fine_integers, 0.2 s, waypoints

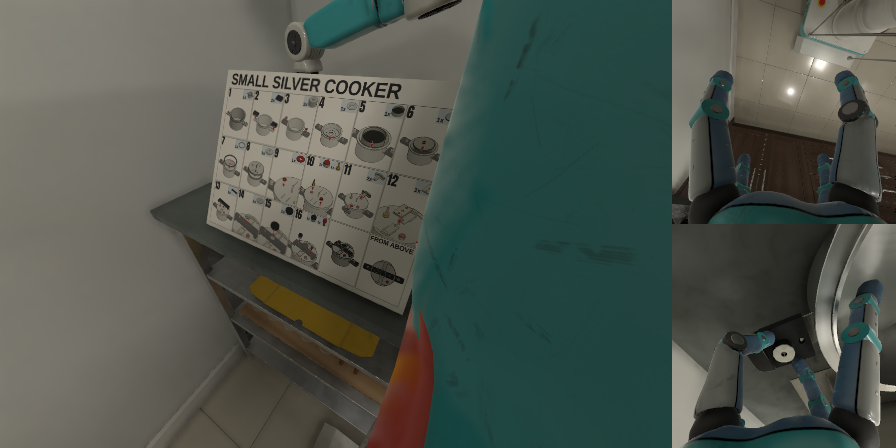R 498 -596 93, 0 -1 -100, -36 93 -1, 32, tips 0 -23 123, 90 0 114, 0 23 123, -96 0 109. L 299 297 167, 0 0 -100, -50 -87 0, 126, tips 0 73 123, 73 0 123, 0 -73 123, -73 0 123. Base. Head -60 38. Camera 119 -75 295, 39 -68 -62, -87 -50 0
49754,-59618,9295,5698,-30866,140,3194,0,-2272,12322,8963,0,11410,0,2262,12340,-9560,0,10903,29948,29741,16709,-30330,8112,15,12610,0,7271,12312,7278,0,12309,0,-7279,12309,-7277,0,12310,0,0,0,-10463,6624

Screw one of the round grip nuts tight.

49826,-59652,9302,6991,-30624,139,3226,0,-2295,12287,9295,0,11132,0,2328,12265,-9531,0,10932,29978,29749,16733,-30327,8113,14,12610,0,7274,12311,7281,0,12308,0,-7281,12308,-7279,0,12308,-1,0,-1,-10435,6627
